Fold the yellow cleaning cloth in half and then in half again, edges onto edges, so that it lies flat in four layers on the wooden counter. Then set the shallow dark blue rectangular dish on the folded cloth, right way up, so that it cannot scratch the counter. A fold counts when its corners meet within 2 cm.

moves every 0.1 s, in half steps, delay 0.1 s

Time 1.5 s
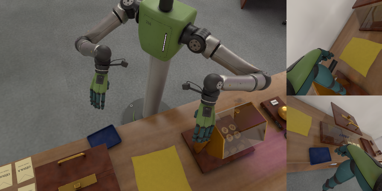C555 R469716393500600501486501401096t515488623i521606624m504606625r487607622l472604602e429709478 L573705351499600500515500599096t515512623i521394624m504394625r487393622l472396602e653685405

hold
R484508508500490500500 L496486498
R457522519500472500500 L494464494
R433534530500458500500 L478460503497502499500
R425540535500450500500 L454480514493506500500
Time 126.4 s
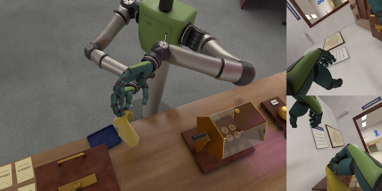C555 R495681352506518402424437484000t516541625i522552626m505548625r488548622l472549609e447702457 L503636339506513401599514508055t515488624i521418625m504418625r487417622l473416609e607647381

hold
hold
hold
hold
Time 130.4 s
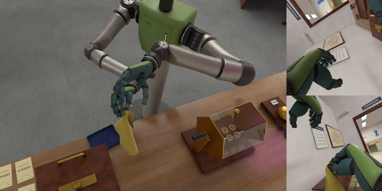C555 R495681352506518402424437484000t516541625i522552626m505548625r488548622l472549609e447702457 L503636339506513401599514508055t515488624i521418625m504418625r487417622l473416609e607647381

hold
hold
hold
hold
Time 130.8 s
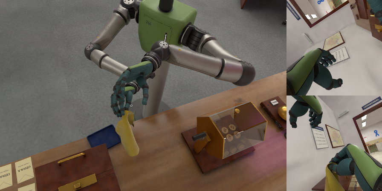C555 R495681352506518402424437484000t516541625i522552626m505548625r488548622l472549609e447702457 L503636339506513401599514508055t515488624i521418625m504418625r487417622l473416609e607647381

hold
hold
hold
hold
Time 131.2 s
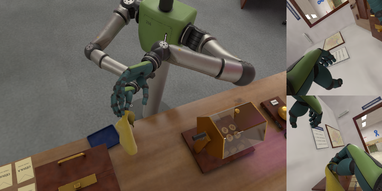C555 R495681352506518402424437484000t516541625i522552626m505548625r488548622l472549609e447702457 L503636339506513401599514508055t515488624i521418625m504418625r487417622l473416609e607647381

hold
hold
hold
hold
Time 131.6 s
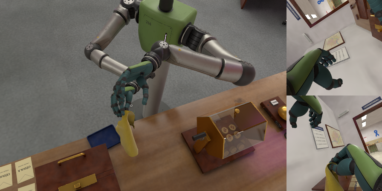C555 R495681352506518402424437484000t516541625i522552626m505548625r488548622l472549609e447702457 L503636339506513401599514508055t515488624i521418625m504418625r487417622l473416609e607647381

hold
hold
hold
hold
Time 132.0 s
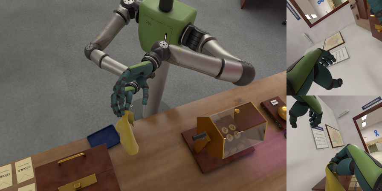C555 R495681352506518402424437484000t516541625i522552626m505548625r488548622l472549609e447702457 L503636339506513401599514508055t515488624i521418625m504418625r487417622l473416609e607647381

hold
hold
hold
hold
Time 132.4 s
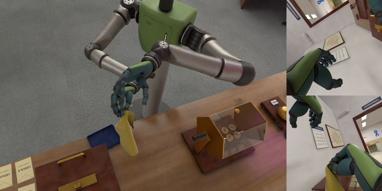C555 R495681352506518402424437484000t516541625i522552626m505548625r488548622l472549609e447702457 L503636339506513401599514508055t515488624i521418625m504418625r487417622l473416609e607647381

hold
hold
hold
L495476503502500521500t500495500i500505500m500505500r500505500l500505500
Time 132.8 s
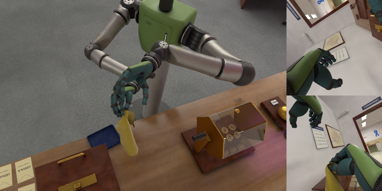C555 R495681352506518402424437484000t516541625i522552626m505548625r488548622l472549609e447702457 L503636339506513401599514508055t515488624i521418625m504418625r487417622l473416609e607647381

L489452505501502542500
L487436506499504553500t500499500i500501500m500501500r500505500e489504495
L487430509500504558500t501489498i500505499m500502499r500502500
L485428510500502562500t500499500i500502500m500501500
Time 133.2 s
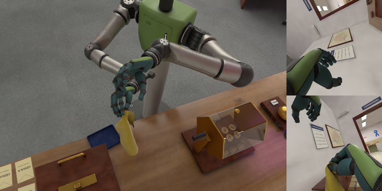C555 R495681352506518402424437484000t516541625i522552626m505548625r488548622l472549609e447702457 L500625340499515401590544506048t515484624i521422625m504422625r487423622l473421609e604648380

L486430507500502562500t500493499i500505499m500504499
L489436505500504562500t499504500i500499500m500501500
L495444503502502561500t500503500e466510492
L498456504507502562500t500504501e464508493
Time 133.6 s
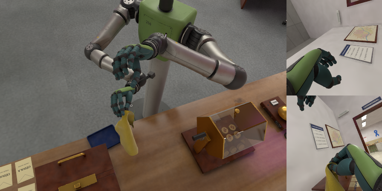C555 R495681352506518402424437484000t516541625i522552626m505548625r488548622l472549609e447702457 L497610342490515402560580506040t515480624i521425625m504425625r487423622l473421609e597651377

L501466502512502562500e464512493
L504474499515504559500e464516493
L509476499516504561500e464516493
L511478498516502561500e463514495
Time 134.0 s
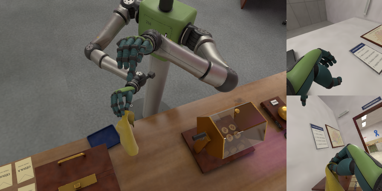C555 R495681352506518402424437484000t516541625i522552626m505548625r488548622l472549609e447702457 L498603342480518404518597514044t515483625i521424625m504424625r487423622l473421609e589654376

L509480499514502558500e462512496
L508484497511502550500e467510498
L506488498510502537500
L504494499506502520500
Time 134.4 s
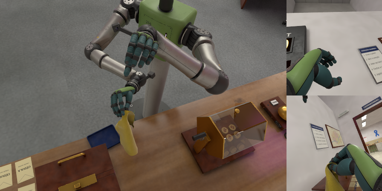C555 R495681352506518402424437484000t516541625i522552626m505548625r488548622l472549609e447702457 L499599341470518406479594525044t515483625i521424625m504424625r487423622l473421609e582656375

L502498499503500508500
hold
hold
hold
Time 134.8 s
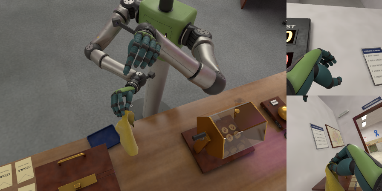C555 R495681352506518402424437484000t516541625i522552626m505548625r488548622l472549609e447702457 L500598341469518407473592527044t515483625i521424625m504424625r487423622l473421609e581656375

hold
hold
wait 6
R497498502499488506500
R494496502498476508500
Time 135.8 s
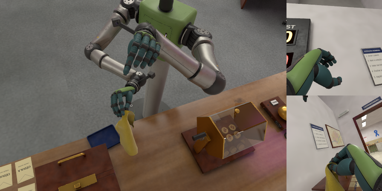C555 R495681352507518402424437483000t516541625i522552626m505548625r488548622l472549609e445702458 L500598341469518407473592527044t515483625i521424625m504424625r487423622l473421609e581656375

R492494503499472510500
R495494503501472512500
R492496503501474512500
R492496503499474510500
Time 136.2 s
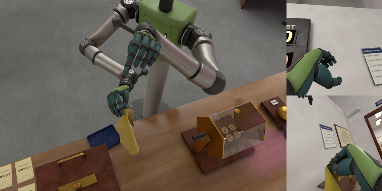C555 R494679352525519405435431469000t516541625i522552626m505548625r488548622l472549609e436699464 L500598341469518407473592527044t515483625i521424625m504424625r487423622l473421609e581656375

R494496502499474510500
R494494502501476512500
R493494500501476512500
R493496500501476512500
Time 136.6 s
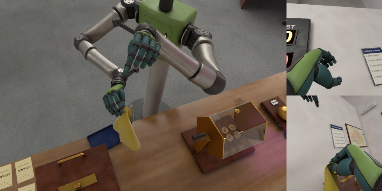C555 R494679353541521411447426458000t516541625i522552626m505548625r488548622l472549609e430695469 L500598341469518407473592527044t515483625i521424625m504424625r487423622l473421609e581656375

R494496502501478512500
R494494502502478511500
R494494502502478511500
R496494501502478511500
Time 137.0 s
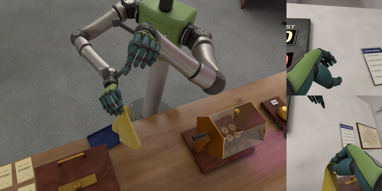C555 R493678353554526420462423449000t515541625i522552626m505548626r488548622l472549609e426693473 L500598341469518407473592527044t515483625i521424625m504424625r487423622l473421609e581656375

R496494501503478512500
R496496501503478512500
R493496500502478511500
R494496499502478511500
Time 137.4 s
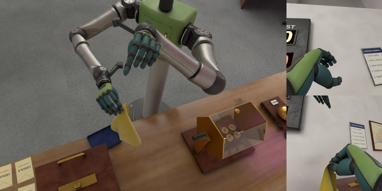C555 R492677354564533430478421443000t515542625i522552626m505548626r488547622l472549609e426694474 L500598341469518407473592527044t515483625i521424625m504424625r487423622l473421609e581656375

R496496501502478511500
R496496501504478509500
R496496501506478508500
R497496499504478509500
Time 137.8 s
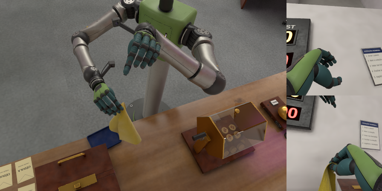C555 R491676354572540443494421438000t515542625i522552626m505548626r488547622l472549609e428698472 L500598341469518407473592527044t515483625i521424625m504424625r487423622l473421609e581656375

R497496499504478509500
R496496501504478507500
R496494501506478506500
R497494499507478507500
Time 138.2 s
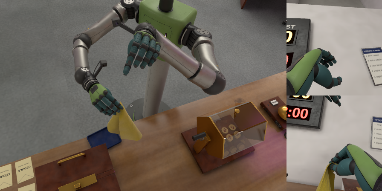C555 R491676355578546457510424436000t515542625i522552626m505549626r488547622l472549609e432697467 L500598341469518407473592527044t515483625i521424625m504424625r487423622l473421609e581656375

R497494499507478507500
R497494499504480507500
R497498499500486514500
R499500498497494524500
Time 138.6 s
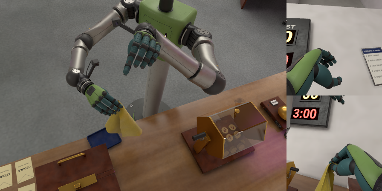C555 R490675355580552471524427436000t515542625i522552626m505549626r488547622l472549609e436692462 L500598341469518407473592527044t515483625i521424625m504424625r487423622l473421609e581656375

R499502498494496528500
R499502498493496526500
R499502498492496527500 L500500500
R500500500492496527500
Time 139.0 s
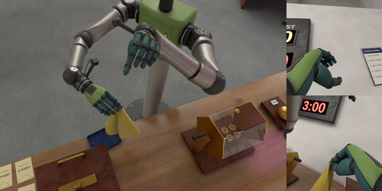C555 R489676355570566471541431441000t515542624i522552626m505549626r488547622l472549609e436685461 L500598341469518407473592527044t515483625i521424625m504424625r487423622l473421609e581656375

R500500500493496526500e501464494
R499502498493496526500
R499502498494504520500
R500502500497512514500
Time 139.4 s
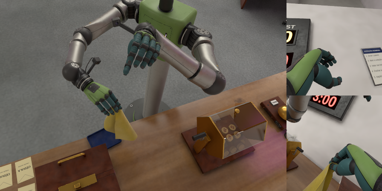C555 R489677355556576468555437446000t515542624i522553626m505549626r488548622l472549609e435679461 L500598341469518407473592527044t515483625i521424625m504424625r487423622l473421609e581656375

R498502501498516511500
R498502501498518511500
R500502500499516510500
R498502501499516510500
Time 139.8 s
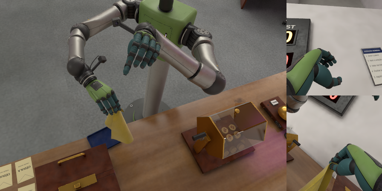C555 R488677355545580461554441440000t515543624i522553626m505549626r488548622l472549609e431676465 L500598341469518407473592527044t515483625i521424625m504424625r487423622l473421609e581656375

R500502500498516511500
R500502500497516509500
hold
R498500501
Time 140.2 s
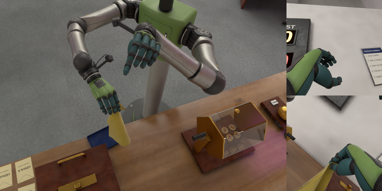C555 R488678354534583455551444435000t515543624i522553626m505549626r488547622l472549609e429671467 L500598341469518407473592527044t515483625i521424625m504424625r487423622l473421609e581656375

hold
hold
hold
hold
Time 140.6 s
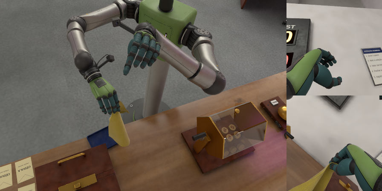C555 R487678354534583455550444435000t515543624i522553626m505549626r488548622l472549609e429671467 L500598341469518407473592527044t515483625i521424625m504424625r487423622l473421609e581656375

hold
hold
hold
hold
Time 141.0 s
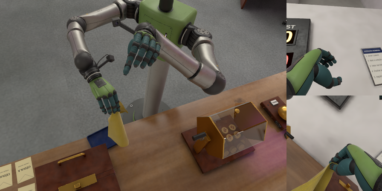C555 R487678354534583455550444435000t515543624i522553626m505549626r488548622l472549609e429671467 L500598341469518407473592527044t515483625i521424625m504424625r487423622l473421609e581656375

Re504522495
Re508550487
R500502500e515562483
Re519560482
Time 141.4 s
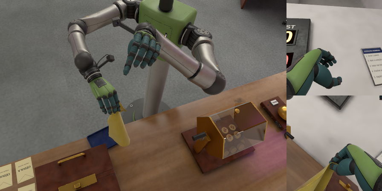C555 R487678354534583455551444435000t515543624i522553626m505549626r488547622l472549609e431679465 L500598341469518407473592527044t515483625i521424625m504424625r487423622l473421609e581656375

R500502500e526560481
Re532560479
Re538558477
Re542554477
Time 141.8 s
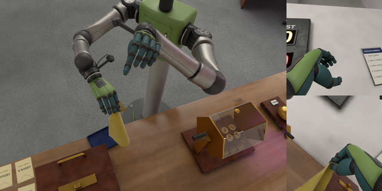C555 R487678354534583455551444435000t515543624i522553626m505549626r488547622l472549609e437693461 L500598341469518407473592527044t515483625i521424625m504424625r487423622l473421609e581656375

R502502499501500502500e548552475
Re554548474
Re558544476
Re561538476
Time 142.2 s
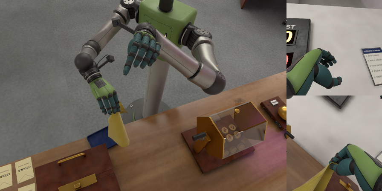C555 R487678354534583455551444435000t515543624i522553627m505549626r488547622l472549609e449703456 L500598341469518407473592527044t515483625i521424625m504424625r487423622l473421609e581656375

Re566532476
R501502502e564524477
Re543514486
R500500500
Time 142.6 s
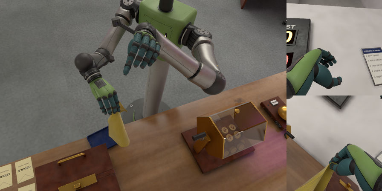C555 R487678354534583455551444435000t515543624i522553627m505549626r488548622l472549609e461709451 L500598341469518407473592527044t515483625i521424625m504424625r487423622l473421609e581656375

hold
hold
hold
hold
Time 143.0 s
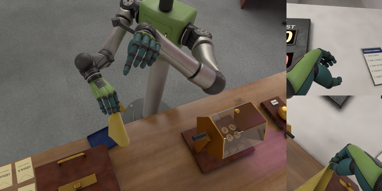C555 R487678354534583455551444435000t515543624i522553627m505549626r488548622l472549609e462708451 L500598341469518407473592527044t515483625i521424625m504424625r487423622l473421609e581656375

R500500500502502499500
hold
R500500500500500500500
hold
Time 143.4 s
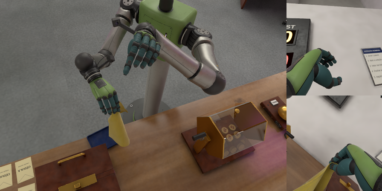C555 R487678354534583455550444434000t515543624i522553627m505549626r488548622l472549609e462708451 L500598341469518407473592527044t515483625i521424625m504424625r487423622l473421609e581656375

Le492512498
L498500501e475536495
Le462554494
Le455560496
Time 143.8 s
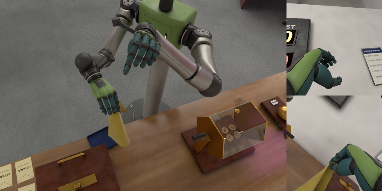C555 R487678354534583455550444434000t515543624i522553627m505549626r488548622l472549609e461708451 L500598341469518407473592527044t515483625i521424625m504424625r487423622l473421609e576662374

L500500500e452560500
L498500501e448558505
L498500501499500498500e446558509
L498502501e442556514
